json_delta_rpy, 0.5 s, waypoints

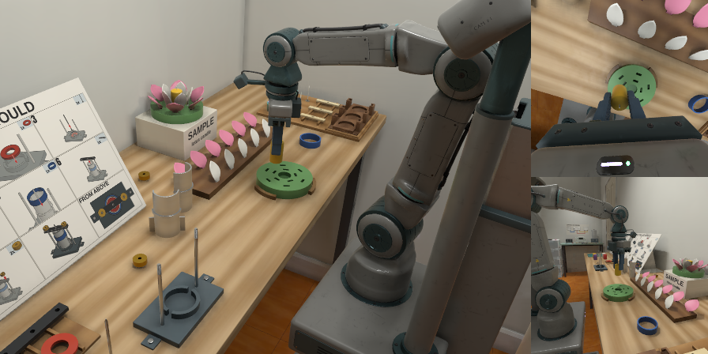R 343 17 120, 0 0 -100, 50 -87 0, 29. Camera -120 901 649, 41 -75 -52, -86 -51 6

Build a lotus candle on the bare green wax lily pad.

{"arm": {"position": {"x": -5.9, "y": -40.5, "z": -45.6}, "rotation": {"roll": -0.4, "pitch": 0.1, "yaw": -0.2}, "grip": 0.21}}
